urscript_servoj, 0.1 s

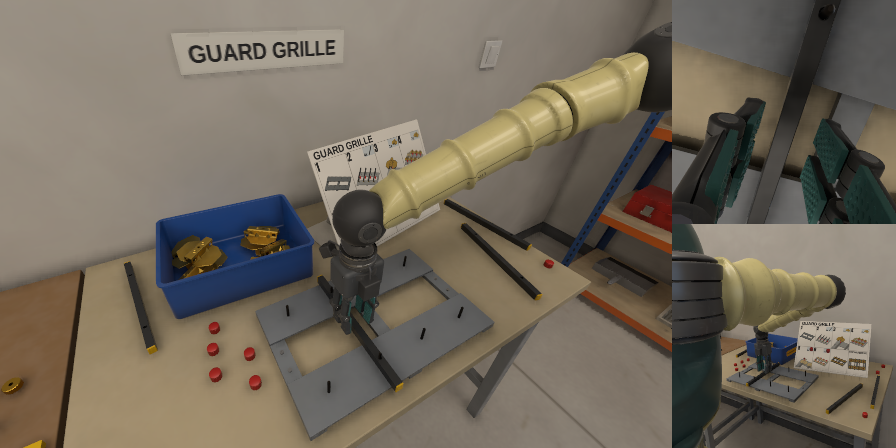R joints 88 -9 65 85 90 65 -103, 585 327 57, 0 0 -100, 30 -95 0, 40. Torso joints 757. Base. Camera 214 452 555, 79 -19 -58, -22 -98 1
servoj([1.5310, -0.1505, 1.1355, 1.4802, 1.5669, 1.1413, -1.8044])
rq_move(164)
set_torso([0.757])
set_base([0.000, 0.000, 0.0000])

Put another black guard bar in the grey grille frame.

servoj([1.5735, -0.1266, 1.1629, 1.5203, 1.5938, 1.1638, -1.8029])
rq_move(155)
